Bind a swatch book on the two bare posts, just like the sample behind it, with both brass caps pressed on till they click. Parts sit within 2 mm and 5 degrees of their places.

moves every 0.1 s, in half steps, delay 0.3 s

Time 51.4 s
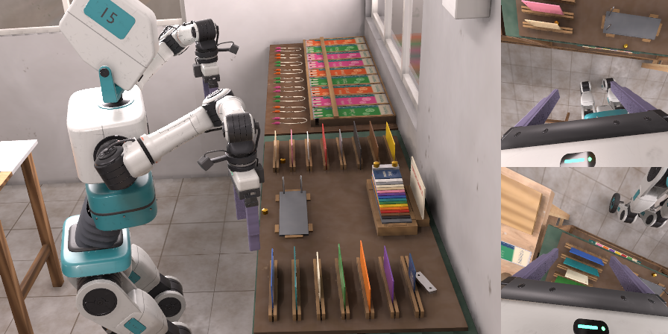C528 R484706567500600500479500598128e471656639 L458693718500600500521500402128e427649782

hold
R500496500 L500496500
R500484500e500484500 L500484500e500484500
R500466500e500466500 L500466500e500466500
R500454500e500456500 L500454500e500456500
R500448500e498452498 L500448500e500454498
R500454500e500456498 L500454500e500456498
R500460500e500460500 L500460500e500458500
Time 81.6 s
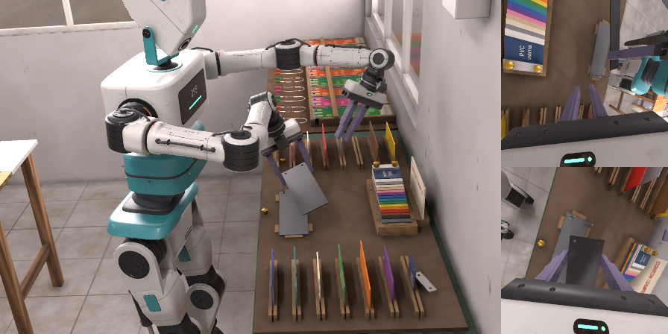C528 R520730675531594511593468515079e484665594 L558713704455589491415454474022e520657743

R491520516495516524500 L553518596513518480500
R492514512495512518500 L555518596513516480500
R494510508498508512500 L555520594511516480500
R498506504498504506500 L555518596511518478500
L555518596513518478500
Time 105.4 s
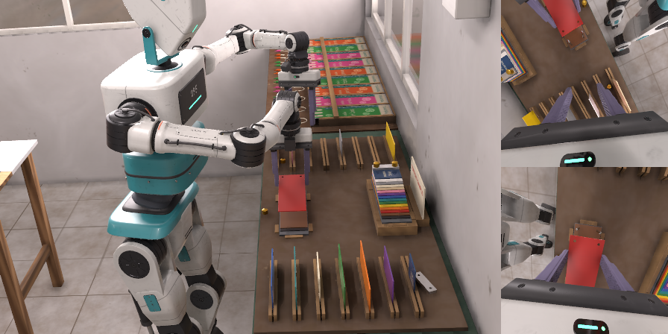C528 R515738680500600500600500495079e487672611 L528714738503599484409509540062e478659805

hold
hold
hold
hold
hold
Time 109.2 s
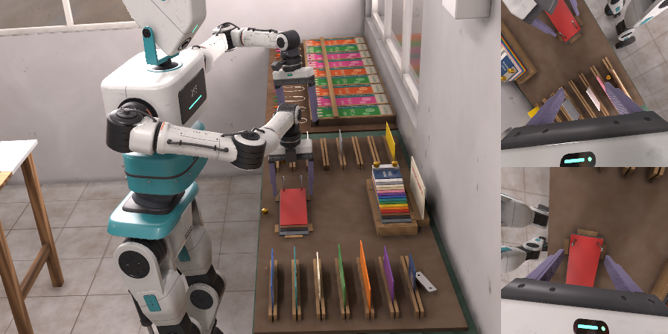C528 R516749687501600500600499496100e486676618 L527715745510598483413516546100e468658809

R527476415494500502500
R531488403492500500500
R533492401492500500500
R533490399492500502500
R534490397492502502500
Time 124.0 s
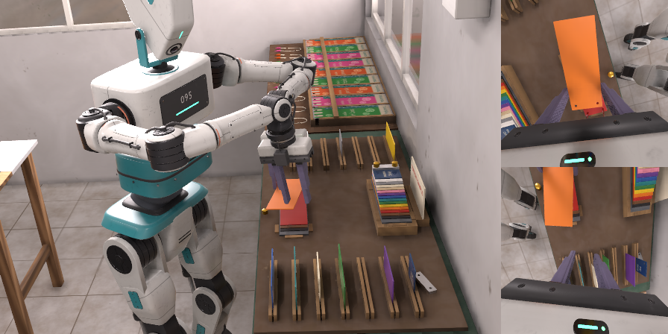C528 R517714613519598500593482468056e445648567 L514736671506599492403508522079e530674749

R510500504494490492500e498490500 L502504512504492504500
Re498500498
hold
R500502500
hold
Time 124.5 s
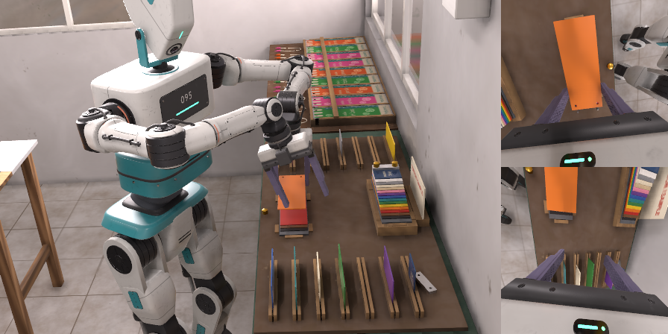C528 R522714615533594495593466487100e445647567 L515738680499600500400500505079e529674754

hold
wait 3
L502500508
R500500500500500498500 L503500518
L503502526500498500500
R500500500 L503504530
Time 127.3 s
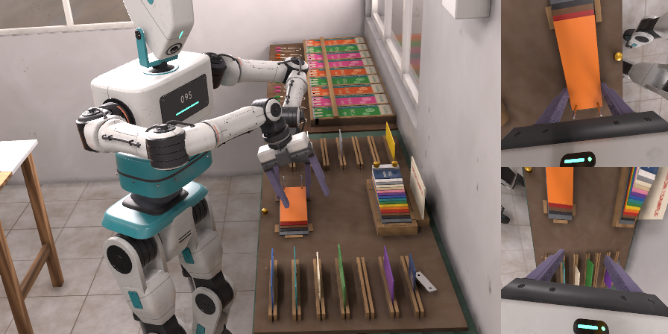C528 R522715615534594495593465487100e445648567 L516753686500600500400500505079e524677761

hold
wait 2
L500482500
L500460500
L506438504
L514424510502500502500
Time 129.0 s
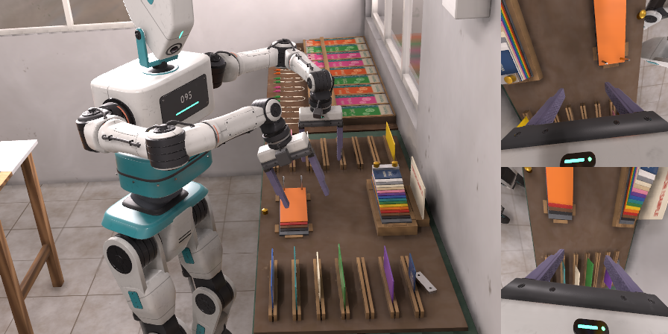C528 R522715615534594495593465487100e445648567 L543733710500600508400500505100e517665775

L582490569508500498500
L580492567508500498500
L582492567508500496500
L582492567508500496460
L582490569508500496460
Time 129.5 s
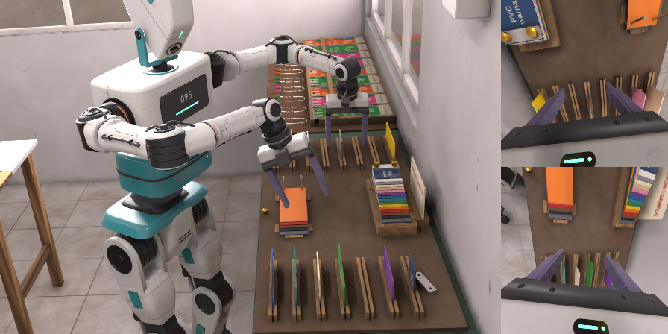C528 R522715615534594495593465487100e445648567 L565730729499599514400499505100e516663776

L582490567508500498460
L582490567508500498500
L582492565508502496500
L574498561508502496460
L562502550508500496462
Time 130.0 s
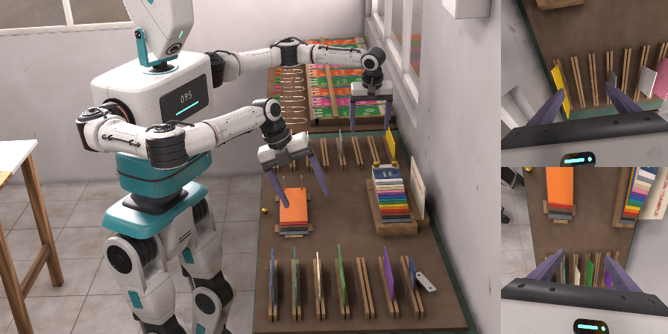C528 R522715615534594495593465487100e445648567 L587727749499598520400498504090e520664771

L543512531
L524518515
L510516504
L502508500
L502504500
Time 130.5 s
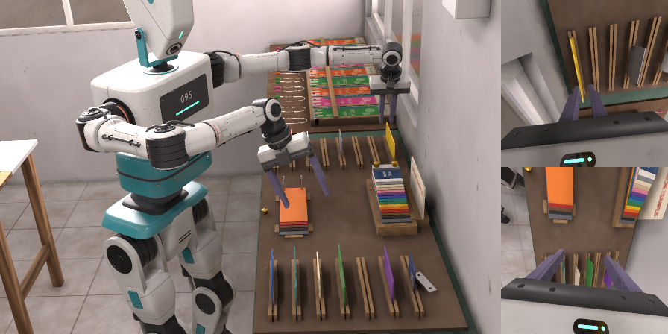C528 R522715615534594495593465487100e445648567 L603728762500597525400499504022e528664757

hold
hold
hold
L504506492
L509516484
L511534482
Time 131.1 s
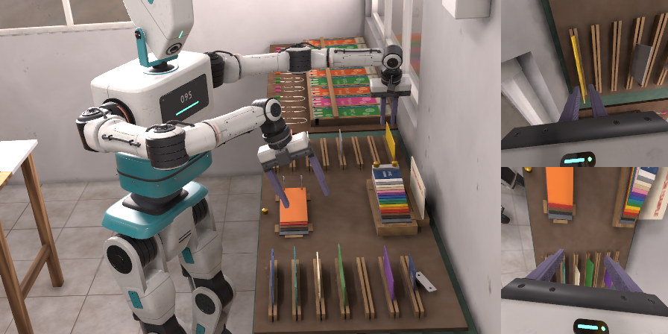C528 R522715615534594495593465487100e445648567 L604730763501597526400500505022e529665756

L508548486
L504544492e502510486
L502530498
L502514500
hold
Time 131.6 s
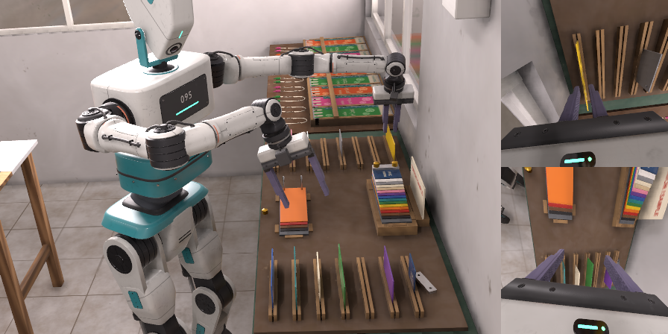C528 R522715615534594495593465487100e445648567 L606737759501597526400500505022e530668751

hold
L500498502500500500478
hold
L500500500
hold
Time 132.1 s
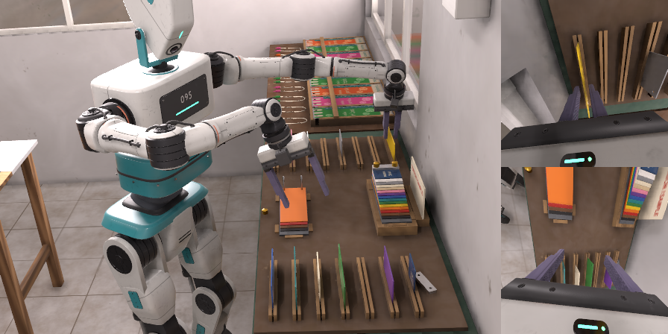C528 R522715615534594495593465487100e445648567 L606741759501597526400500505022e531669750

hold
hold
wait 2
L500486500
L500466500
L500436500
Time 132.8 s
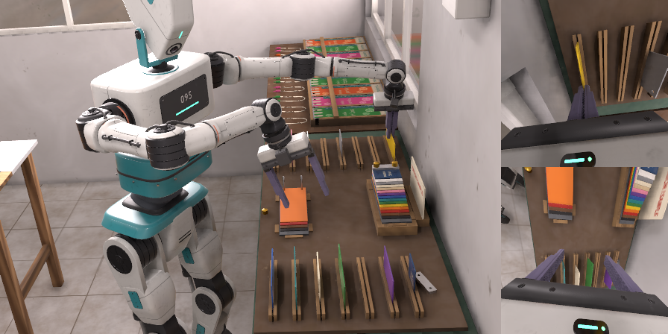C528 R522715615534594495593465487100e445648567 L606741759501597526400500505002e531669750

L500414498
L498408496
L492414492
L477438473500496506500
L462462449498492510500
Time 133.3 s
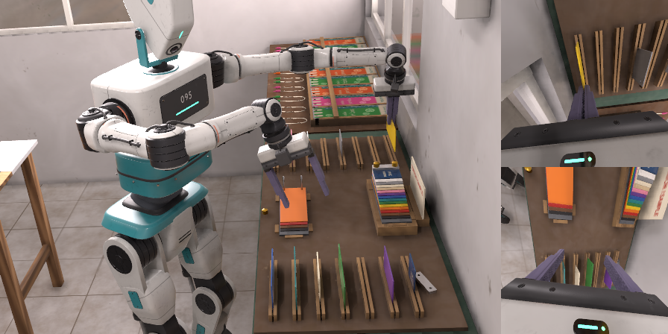C528 R522715615534594495593466487100e445648567 L606726759501597525400500505002e530664752

L448484428498490514500
L439496416497490516500e504500494
L435502412495488518500
L433500412493488518500
L433502410495488518500e507502482
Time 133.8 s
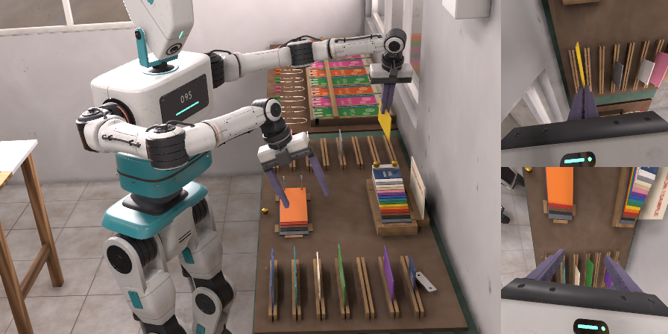C528 R522715615534594495593466487100e445648567 L596713746493597524400493499002e530659753

L435502410495488518500e509490480
Re500502500 L435500410495488518500e507484478
Re500502500 L435500410495488518500e507486476
R496498504500496498500 L435500410493486518500e509492470
R494496508502492496500 L435500408493486518500e507496470
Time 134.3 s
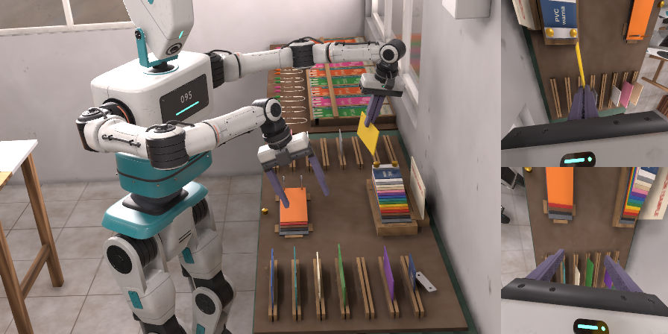C528 R522715615534594495593466487100e445648567 L579713721476595519403478489002e532659749

R485496516502484490500 L435500408493488516500e507492470
R479494523503476484500 L435500408495488516500e505486468
R473492527505470482500 L435498410495488518500e505492464
R471492529505470482500 L437498410495488518500e503504464
R473492531505470480500 L437500410495486516500e505514464
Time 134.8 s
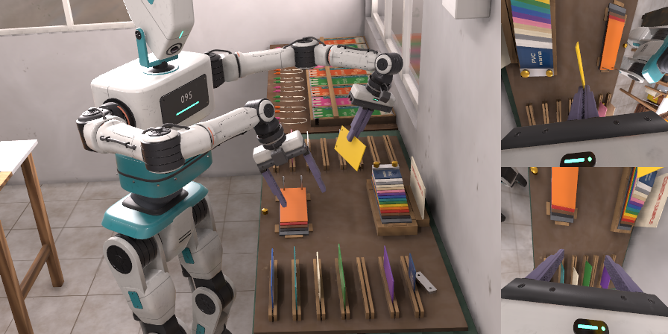C528 R520714618540592500592460495100e442648565 L561713696460591511410463479002e534656742

R473492533505468480500 L437500410495486516500e503516464
R471490531505468480500 L435498410493488516500e503510462
R469492531505470482500 L437498410493488516500e503512460
R471490531505470482500 L439498410495488516500e499512458
R473490531505470482500 L437498410495488518500
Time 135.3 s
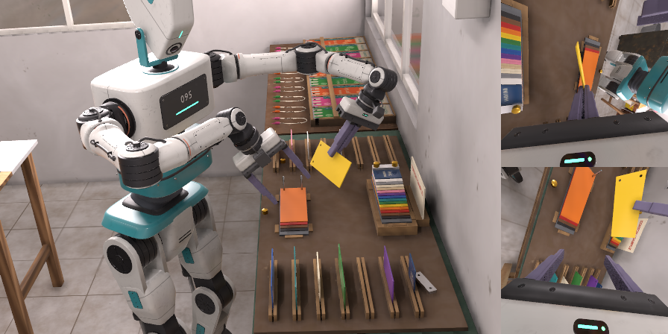C528 R512711626554582517580443520100e431652556 L543713671446584502420448471002e535657731

R477496527505476484500 L437498410495488518500
R487502524502482488500 L439496412495488516500
R501512518500490494500 L445498420496488514500
R510516512500496500500 L454498432496490512500e493510470
R510512506 L471498457496494508500
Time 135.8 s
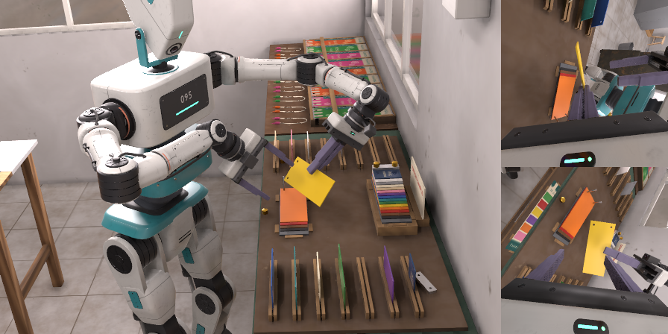C528 R505709634560572535562430536100e419657551 L526712645433574492432435465002e535661718

R506506504 L487498480
L494500492
hold
hold
hold
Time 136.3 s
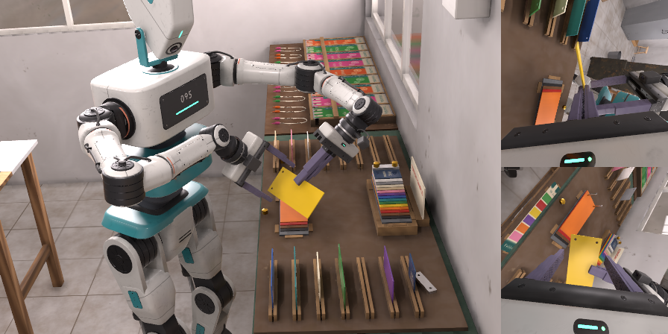C528 R507712637560571537560430538100e421659552 L517712632429569486440430463002e534664710

R508510502
R516520507
R514520508500500498500
R510514506
R506506502
hold
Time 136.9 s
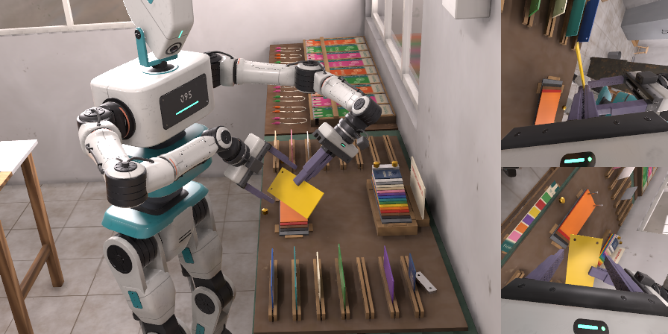C528 R508714638560571537560430538100e423661552 L517712632429569486439430463002e534664710

hold
R500500500500500500469
hold
hold
hold
L500500500
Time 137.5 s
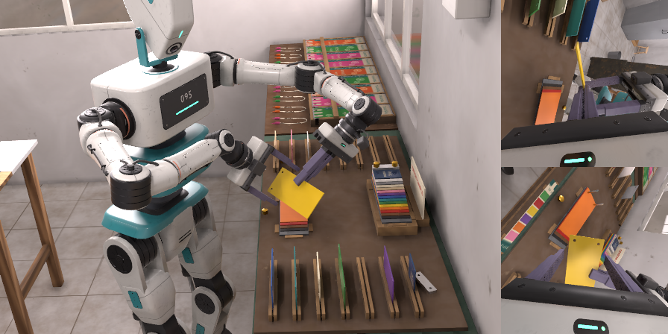C528 R510716638560571537560429538100e425663553 L517712632429569486439430463002e534664710

hold
hold
hold
L500500500500498500520
R500500500
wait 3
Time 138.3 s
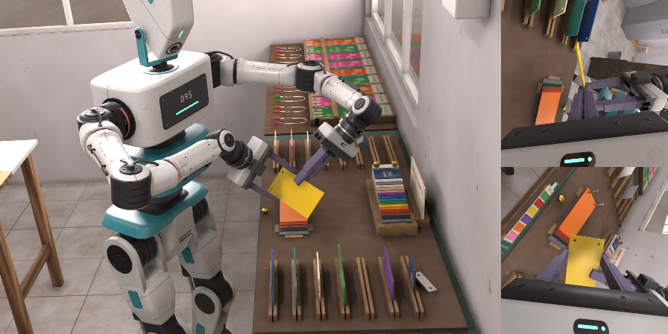C528 R510716638560571537560429538079e425662553 L517712632429569486440430462002e534664710

hold
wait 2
L514484508
L525470517
L529466517
L526470515
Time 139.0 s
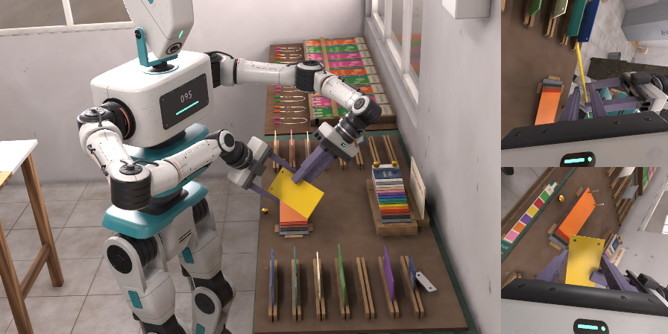C528 R510716638560571537560429538079e424663553 L517712632429569485440430462022e534664711

L514482508
hold
hold
hold
B500500503
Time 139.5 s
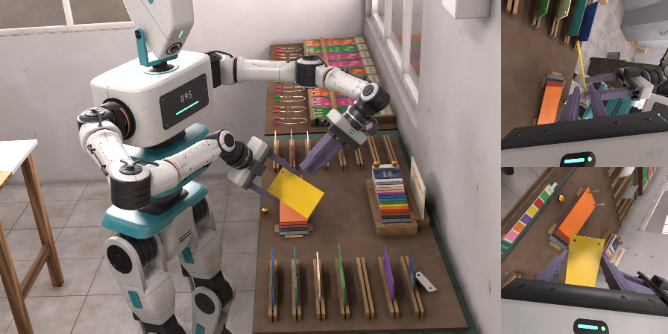C528 R510716638560571537560429538079e424663553 L523704636429569485440430462022e534661712

B500500512
B500500525
R500500502 L502500504 B500500538
B500500549
R500500502 B500500558
B500500565
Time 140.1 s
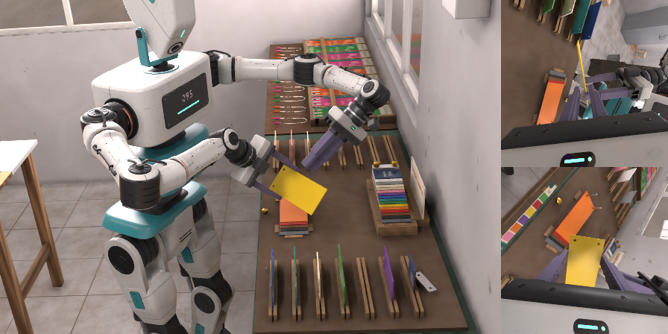C528 R512716643558571541558429541079e429663553 L526704642430569482442430459022e533661716

R502500502 B500500570
L500500502 B500500572
B500500572
B500500570
B500500565
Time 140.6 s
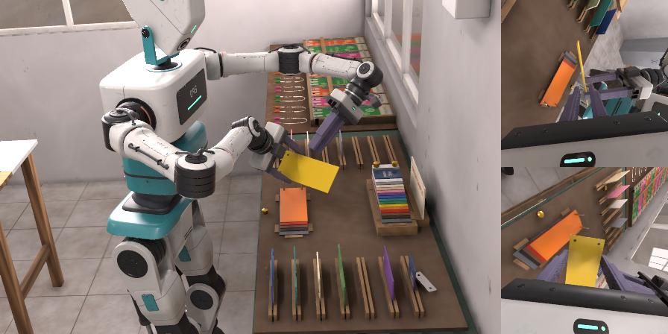C528 R518716669546571553546429554079e459663561 L532704671436569465454430446022e522661743

B500500558
L500500498 B500500549
R500498498 B500500538
B500500526
L500500498 B500500513
